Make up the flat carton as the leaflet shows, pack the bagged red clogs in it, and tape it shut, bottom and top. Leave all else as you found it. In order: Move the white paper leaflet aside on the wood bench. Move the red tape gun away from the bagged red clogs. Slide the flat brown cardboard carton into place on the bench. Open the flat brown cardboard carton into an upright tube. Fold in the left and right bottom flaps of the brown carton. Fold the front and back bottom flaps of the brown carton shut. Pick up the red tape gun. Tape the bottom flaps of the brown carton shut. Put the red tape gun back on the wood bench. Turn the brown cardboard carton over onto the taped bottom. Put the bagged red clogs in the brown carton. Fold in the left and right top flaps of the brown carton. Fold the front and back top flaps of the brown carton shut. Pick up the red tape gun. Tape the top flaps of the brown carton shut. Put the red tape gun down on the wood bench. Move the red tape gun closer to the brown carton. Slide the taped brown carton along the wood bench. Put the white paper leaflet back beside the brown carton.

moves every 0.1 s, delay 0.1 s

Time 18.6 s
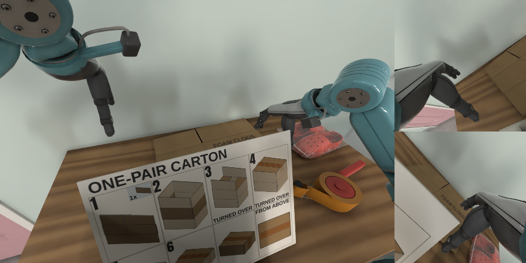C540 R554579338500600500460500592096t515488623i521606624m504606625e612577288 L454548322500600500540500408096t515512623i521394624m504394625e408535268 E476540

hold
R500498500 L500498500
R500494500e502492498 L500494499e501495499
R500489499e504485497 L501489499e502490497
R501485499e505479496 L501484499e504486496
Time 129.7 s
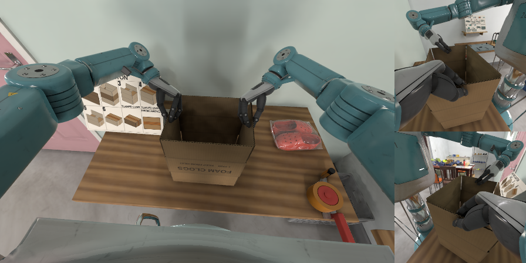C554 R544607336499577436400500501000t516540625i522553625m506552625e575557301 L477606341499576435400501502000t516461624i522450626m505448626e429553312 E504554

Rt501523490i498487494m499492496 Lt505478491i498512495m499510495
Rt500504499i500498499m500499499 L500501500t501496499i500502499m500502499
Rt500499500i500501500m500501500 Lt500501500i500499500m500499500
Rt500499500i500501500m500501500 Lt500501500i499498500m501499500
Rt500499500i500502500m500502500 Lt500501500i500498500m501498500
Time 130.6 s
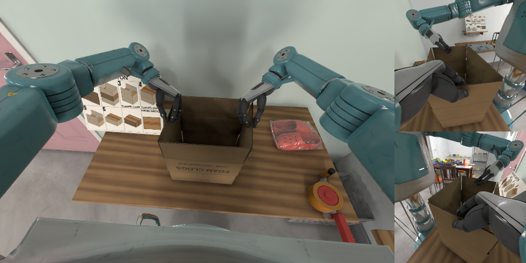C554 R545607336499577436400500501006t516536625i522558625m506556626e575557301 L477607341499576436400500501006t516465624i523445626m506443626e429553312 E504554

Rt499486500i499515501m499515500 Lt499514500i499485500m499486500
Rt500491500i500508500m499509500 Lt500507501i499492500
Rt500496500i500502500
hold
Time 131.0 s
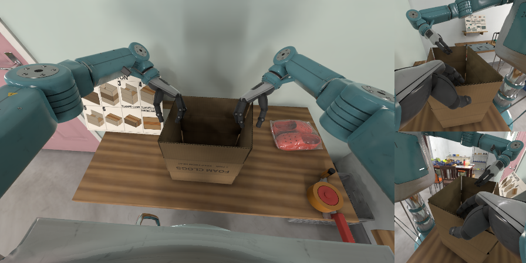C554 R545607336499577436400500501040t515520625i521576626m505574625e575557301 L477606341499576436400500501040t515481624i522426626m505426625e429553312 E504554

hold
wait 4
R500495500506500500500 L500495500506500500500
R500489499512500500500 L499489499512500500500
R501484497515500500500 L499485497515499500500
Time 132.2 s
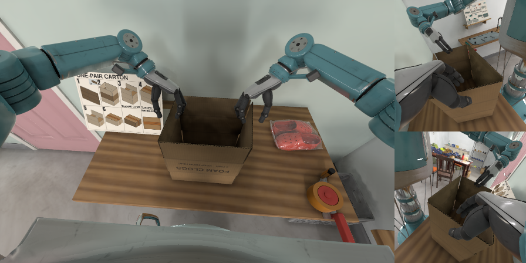C554 R545600336500591458400501504041t515519624i521575625m504575625e597554294 L476600341500590457400499499042t515482625i521425626m504425625e411545308 E504554

R508490502503517498500e524491485 L493490503505484502500e477485489
R508493503500518498500 L492493504501483502500
R509495503498518499500 L492494505499483502500
R509496504498518499500 L492496504498483502500
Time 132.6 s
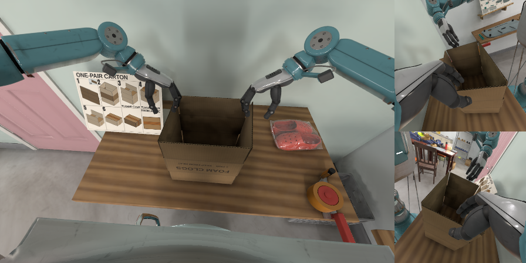C554 R548595337494594466404504528041t515519624i521575625m504575625e607551287 L473595343505594466403497477042t515482625i521425626m504425625e401538304 E504554

R509496504497518498500 L493496504498483502500
R508496503497518498500 L493496504497483502500
R507496502497518498500 L493496504497483502500
R507496502498519498500 L493497504497483502500e492490494
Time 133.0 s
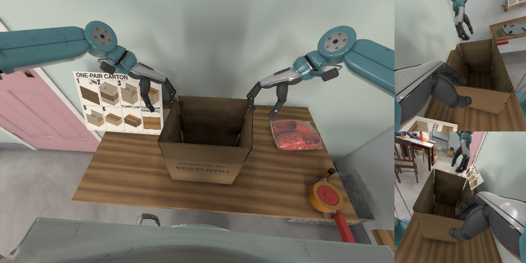C554 R551594339487593465415508552041t515519624i521575625m504575625e613550282 L471594344511593465412493454042t515482625i521425626m504425625e396535300 E504554

R507497503498519498500e511492490 L493497503498483502500e492488493
R507498503497518498500 L493497503498483502500e492490493
R506498502497518498500e504494497 L494498503498483502500e494489494
R505500502497518498500e507496492 L495500503497483502500
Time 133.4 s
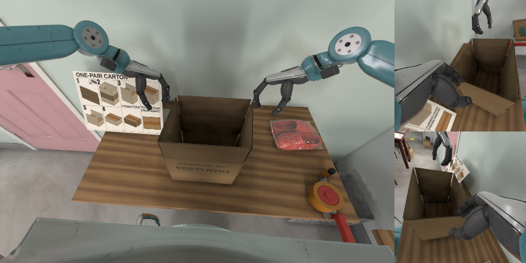C554 R554592340480592466433512573041t515519624i521575625m504575625e617547278 L468592346517592465426488433042t515482625i521425626m504425625e392531297 E504554

R506500502498518498500e508495491 L496499502497483502500
R506499502498518498500e507494492 L496499502497483503500
R504499501497518498500 L496499502498483503500
R503499501497518498500 L496500502498483502500
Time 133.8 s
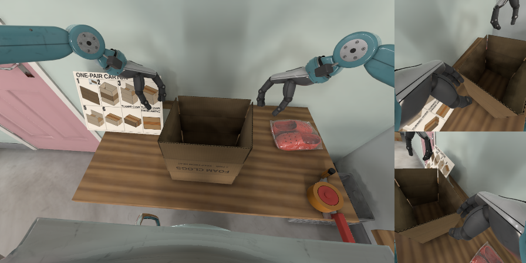C554 R556592341474591468455517588041t515519624i521575625m504575625e620545275 L466592347523591466446483418042t515482625i521425626m504425625e391526295 E504554

R503500501497518498500 L496501502497483502500
R503500502498518498500 L496500502497483502500
R503500502498519498500 L497500502497483502500
R504500501497519498500 L498500502498483502500e502494500
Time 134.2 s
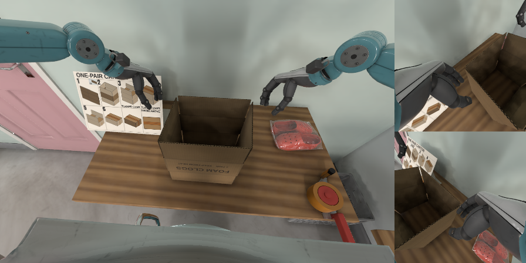C554 R557592342468591472480522596041t515519624i521575625m504575625e622543273 L465592348528591469469478408042t515482625i521425626m504425625e391522294 E504554

R504500501497518498500 L497500502498483503500
R503500501498514499500 L498500502498487502500
L499499501499493501500
hold
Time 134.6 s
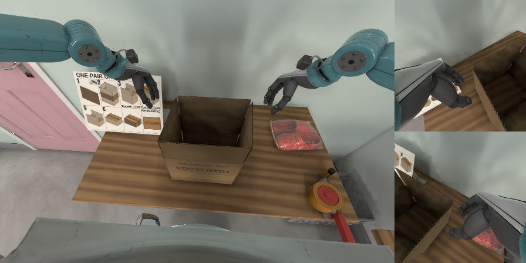C554 R558592342464591478505526596041t515519624i521575625m504575625e622542273 L464592349532591473491475404042t515482625i521425626m504425625e392520294 E504554

hold
hold
B496500499
B486500497
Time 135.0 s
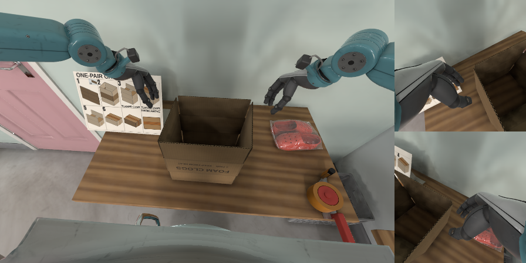C554 R559592342464591478506526596041t515519624i521575625m504575625e622542273 L464592349532591474493475404042t515482625i521425626m504425625e392519294 E504554

B477500495
B478501495
hold
hold
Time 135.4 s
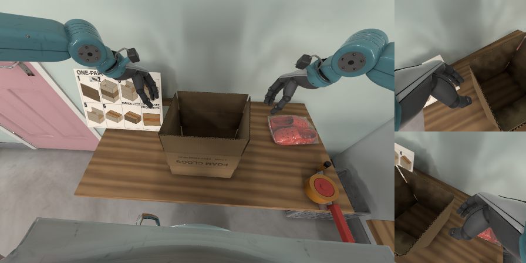C554 R558592343464591478506526596041t515519624i521575625m504575625e622542274 L464591349532591474493475403042t515482625i521425626m504425625e392520295 E504554

hold
hold
hold
hold
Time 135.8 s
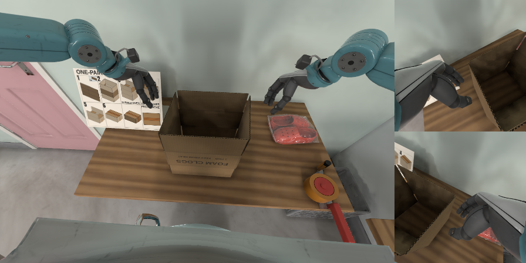C554 R558592342464591478506526596041t515519624i521575625m504575625e622542272 L464592349532591473493474404042t515482625i521425626m504425625e392519293 E504554

hold
hold
hold
hold
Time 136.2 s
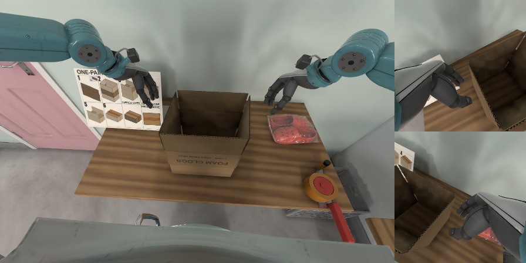C554 R558592342464591478506526596041t515519624i521575625m504575625e622542272 L464592349532591474493474404042t515482625i521425626m504425625e392519294 E504554

R496513512498501500500t500504500i500497500m500496500 L498512513498500499500t500494500i500504500m500504500
R492528523496501501500t500506500i500496500m500495500 L496527525496500499500t500492500i500506500m500505500
R491541520495501502500i500496500m500495500 L500541521494500498500i500506500m500505500
R491543509495501503500t500505500i500496500m500495500 L508544508494500498500t500493500i500506500m500505500
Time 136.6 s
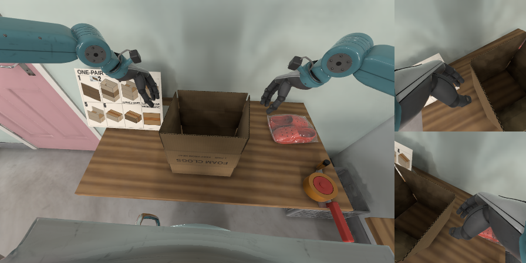C554 R557597347463590476507529595036t515521624i521573625m504572625e618544278 L463597354533590471493472404035t515478625i521428626m504428625e394523298 E504554

R482527502496501502500t500504500i500496500m500495500 L520529498t500494500i500506500m500505500e517512513
R471508501t500504500i500496500m500495500 L530509497t500494500i500506500m500505500e522500514
R462502503500500499500t500504500i500496500m500495500 L536503498500500501500t500495500i500506500m500505500e526495514
R457505503500499497500t500504500i500496500m500495500 L539507498500500502500t500494500i500506500m500505500
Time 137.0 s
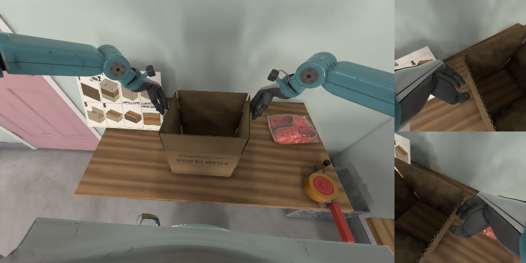C554 R549609350460587471507535594026t515527624i521568625m504566625e612550283 L471609355534587466492467406020t515470625i521435626m504434626e402529304 E504554

R457514502500498495500t500504500i500496500m500495500 L541514498500501504500t500494500i500505500m500505500
R460522502500497494500t500504500i501497501m500495500e467506522 L542521497501503506500t500494499i501504500m500506499
R469533501499496491500t500504500i501498501m500495500e465508520 L533530497501504510500t500494500i501504501m500506500
R480538501499495487500t500505500i500499501m500495500e465510517 L521538497501505513500t500494500i501502501m500505500e539521511
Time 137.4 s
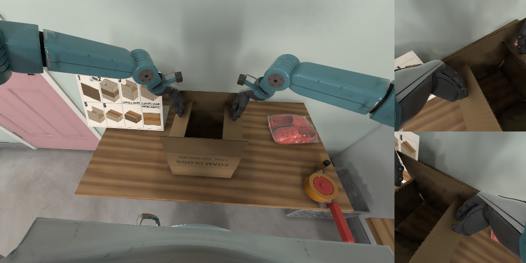C554 R533614351467589470507534594014t515531624i521560624m504560626e600552292 L486614355528589466493466406006t515463625i521446625m505440625e417530311 E504554

R491538500499494484500t500505500i500498501m500494500e468510513 L508538499501506516500t500495500i500502501m500505500e532523507
R501535500499494482500t500505500i500498501m500496501e473508510 L497534499501506518500m500503501e527522503
R510528499499494482500t500505500i500495500m500497501e478505507 L488528500501506518500m499502501e520519503
R517522498499494482500t500505500i500494500e484503505 L483524501501506518500t501490497i499507498m500499501e514518501
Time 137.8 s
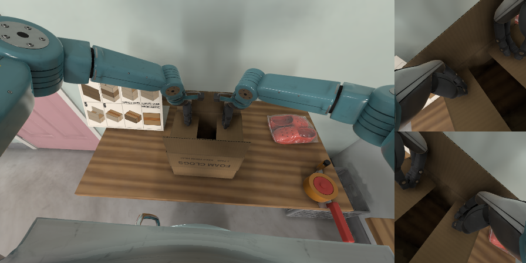C554 R529628351489594467507534594003t516537625i521558626m505551624e586555298 L491628354506594466493466406000t515459625i521448626m505449624e432538314 E504554

R519517499499494484500t499505500i500494500e489502503 L481518502501506516500t502477491i498515494m500502499e508517500
R518514500499496488500t500505499i500496499m500500501e492502502 L481514503500504513500t503470485i498520490m500505496e503515499
R513509500499498493500t501516493i499489495m500497498 L486509502500502507500t504471486m500506497e499511499
Rt503525489i498484492m500494497 Lt505471485i500521490m500506497e497504499
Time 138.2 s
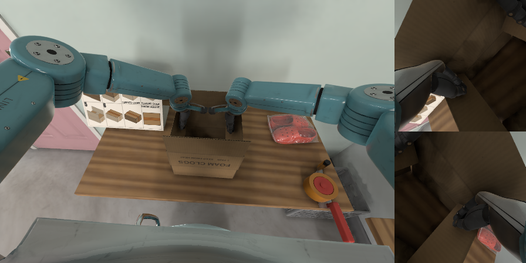C554 R535635351512593465507534594000t515541625i521552626m505549624e581556300 L484635355483593469492467406000t513456624i519449626m504450624e436545314 E504554

Rt504535481i498478488m500490494 Lt506467481i498524487m501508496
Rt505533482 Lt506468482
Rt504530483i495481490 L495502500499499501500i497523488
Rt504529483i496479488
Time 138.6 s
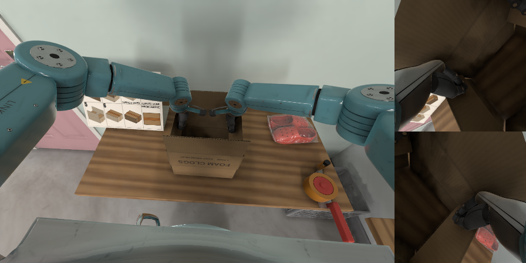C554 R536636351514593465507534594000t516547623i523551625m507548624e580556300 L483636355481593469492467406000t514454623i522450625m505450623e436546314 E504554

R501500500500501501500i497477488 L498500500499499499500t506470483i497521489m500507497
R494494499500503507500 L504493498498497492500t503491497i499503499m499490503
R487485498501505513500 L509483496498495486500t501531505i502469504m499469506
R486476498501506515500 L509472497498494483500t499552501i500451500m499448502
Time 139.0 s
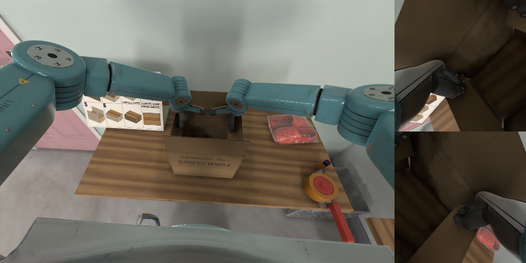C554 R535635350510593465507534594000t516547623i522552625m508548624e582556300 L484635354485594468492466406000t514454623i522449626m505449624e434545314 E504554

R489468499501506515500 L508462498499494484500t501552500i500455499m499453500
R492462498502505514500 L506454499499497488500t501537495i498471495m500465495e478477497
R495459495503504513500 L505449498498501493500i499485496m500476493e485472497
R500456489506502509500 L503446497498506500500m500484495
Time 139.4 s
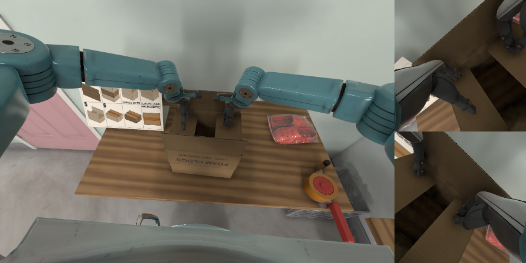C554 R529623350487594468508533594000t516547623i522552625m507548624e590553297 L489620353508594466491467406090t515504625i522402627m504397626e424539312 E504554

R504454483509500504500 L501446496499510506500m500490496
R505457476511497499500e524477489 L501445497499512508500i500497499m500497499
R501460471511495497500 L505449501498514508500m500508503
R493466466511494495500 L514463513496515507500m500511504
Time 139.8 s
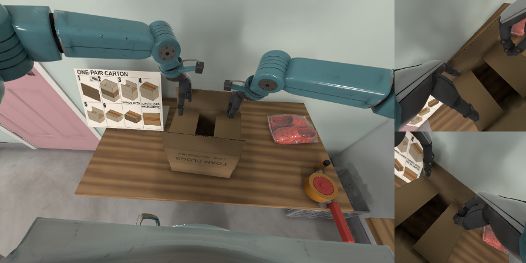C554 R529604343480596480505521598000t516547623i522552625m507548624e601545292 L490597352499593464481465408096t515512623i521396625m504381621e423527312 E504554

R486474465510493494500 L523478522494516506500m500510504
R484486471506495495500 L524492523494513504500m500506502
R484494478503497496500 L521500521495510503500
R483498481502497496500 L518503520496509502500
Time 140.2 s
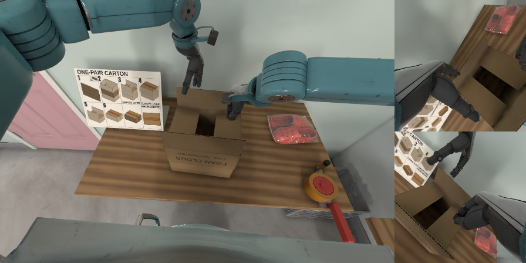C554 R525593330488599493498507600000t516547623i522552625m507548624e603539292 L497586358483590459466456417096t515513623i521395624m504392625e439525313 E504554

R481499479502497496500e482495511 L516507517497508502500
R475500472503497495500e472494516 L513523510497506502500e548528492
R470503466504496495500 L509537504497503502500
R470512466504496495500 L503543499498501502500
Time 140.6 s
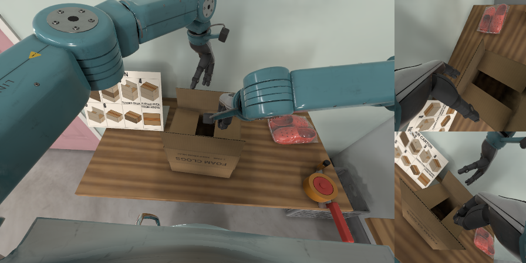C554 R517592321495600497495503600000t516547623i522552625m507548624e594538297 L504591365476587456458450424096t515512623i521395624m504394625e461534311 E504554

R474523472505497496500 L501537497
R482536481506499499500 L500533495500500501500
R490539489505500500500e480524503 L499525495500500500500
R496524495503500500500 L501513497
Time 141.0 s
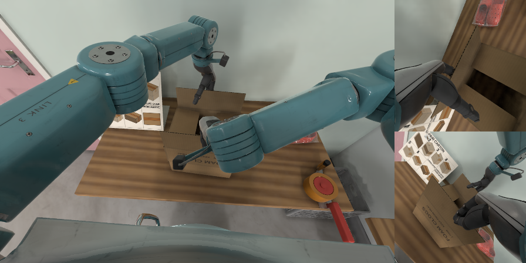C554 R507601309500600504491496599000t516547623i522552625m507548624e579544303 L505607363474585454458447426096t515512623i521394624m504394625e467544309 E504554

L500504499
hold
R501500500
R501500504501500500500
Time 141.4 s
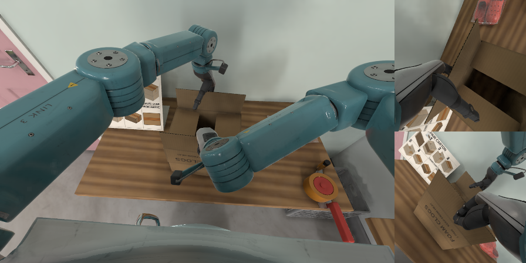C554 R505607308500600507491493599000t516547623i522552625m507548624e576548303 L505610362474585454458447426096t515512623i521394624m504394625e464546310 E504554

R501498516503500501500
R502497527506500501500
R503500533507500501500
R503505535506500501500e507498498
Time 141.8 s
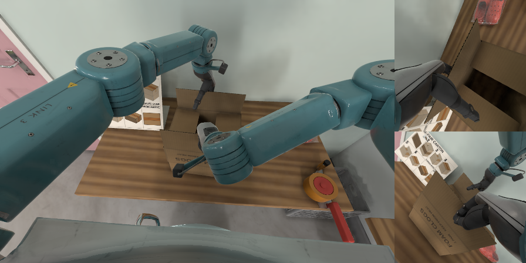C554 R506607314499599512491488599000t516547623i522552625m507548624e578547303 L505610362474585454458448426096t515512623i521393624m504394625e464546310 E504554

R503510535506500501500e505499499 L500501499
R502515533505500500500 Li501504502
R502521528504500500500 Li502506502
R502526521504500501500 Li502507503
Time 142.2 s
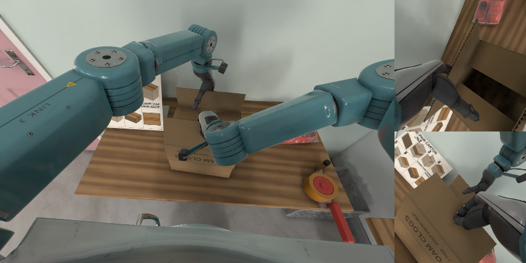C554 R507610328499598520491480598000t516547623i522552625m507547624e580547302 L505610363474586455458448425096t515512623i520390622m504393625e464545310 E504554

R502527513 Li502508503
R501526506499500500500 Li502508503
R500523502e495509499 Li502509503
R500519499498500500500
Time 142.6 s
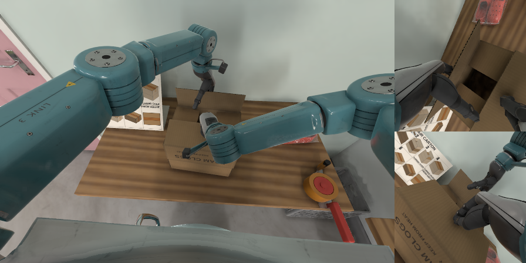C554 R507620334498597523491477597000t516547623i522552625m507548624e580553301 L505610363474585455458448425096t515512623i521392623m504394625e464545310 E504554

R500512498498500500500
Li501507502
hold
hold
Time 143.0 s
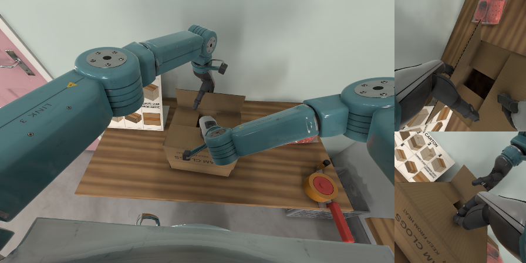C554 R507623334498598521491479597000t516547622i522552626m507548624e579554301 L504610363474585455458448426096t515512623i522394624m504394625e464546310 E504554

Li500506502
hold
L497499500500501499500
L487496502503502497500
L478493505507503496500
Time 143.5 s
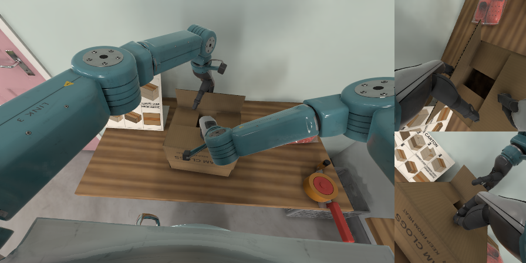C554 R507623334498598521491479597000t516547622i522552626m507548624e579554301 L504610363475586456457449425096t516512623i522394624m504394625e462545311 E504554

L473491506509504495500
L468488505510505493500i500504501e439496504
L467488501511505492500i500502500e437497499
L476492488508503494500
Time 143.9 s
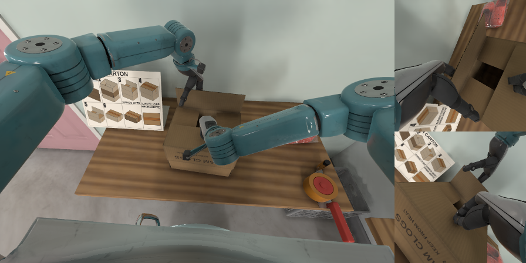C554 R507623335498598521491478597000t516547622i522552626m507548624e579554301 L492605366480593470449464422096t516513623i522399626m504394625e438543314 E504554

L488497475504502497500i499501500
L495506468504501497500i499505501
L497514467506500495500i500509503
L497522467507500494500i502513504
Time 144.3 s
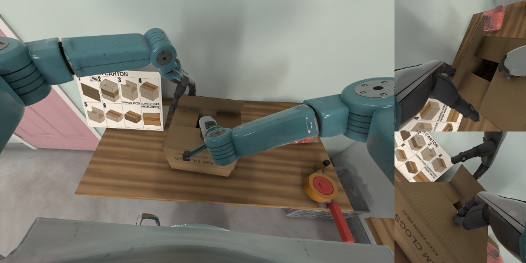C554 R507623334498598521490479597000t516547622i522552626m507548624e579554301 L487606356486597481445476420096t516513623i519392623m504394625e419542311 E504554

L497528469507501494500i502514504
L498532475506501495500i503514504
L499532481505501496500i503513503e488517492
L499529486504501497500i503512503
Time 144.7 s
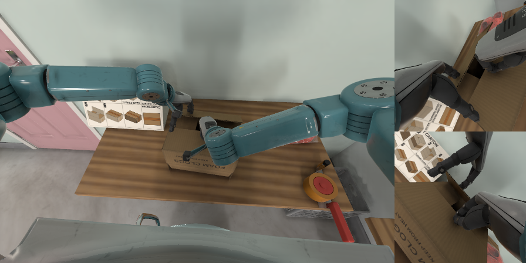C554 R507623334498598521491479597000t516547622i522552626m507548624e579554301 L486615346495600494444492417096t516512623i519399625m504394625e408548307 E504554

L499525490503501497500
L500516494
hold
Li501506501
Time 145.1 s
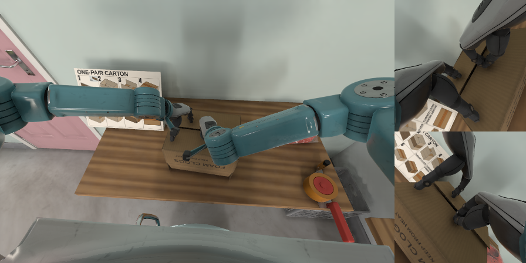C554 R507623334498598521491479597000t516547622i522552626m507548624e579554301 L486622343499600499444499417096t515513623i521404627m504394625e405553304 E504554

hold
R503502499 L499501500i501505501
R514487498 L499487500499497501500i501504500
R526470497498500500500 L499472501500494501500i500503500
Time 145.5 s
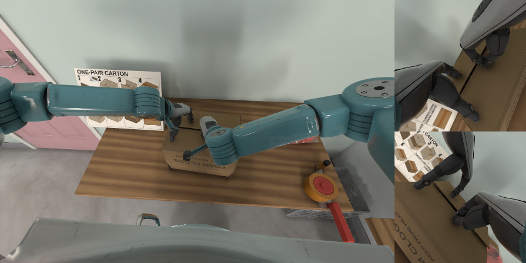C554 R508623334498598521491479597000t516547622i522552626m507548624e579554301 L486621343499600498444498417096t516512623i522405627m504394625e405553304 E504554

R531461495498500500500e535470492 L500464500501492501500i500502500
R531460494498500500500e533466490 L499462499501492500500i499503501
R533462493497501500500 L494462499500492499500
R537467493496502499500 L489464501500492500500i499496499
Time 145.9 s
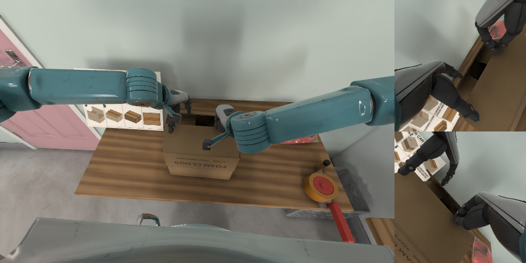C554 R521606332498598519491481598000t516547622i522552626m507548624e592543298 L485605343500600500454500411096t516512623i522407627m504394625e403547304 E504554

R542473492495504499500 L483467501501491500500i499488498e490480495
R546479492494505500500 L477471501500491500500i500487497
R547482492494505500500 L472475500500491500500i500491498
R546484493494505500500 L469478500500492500500
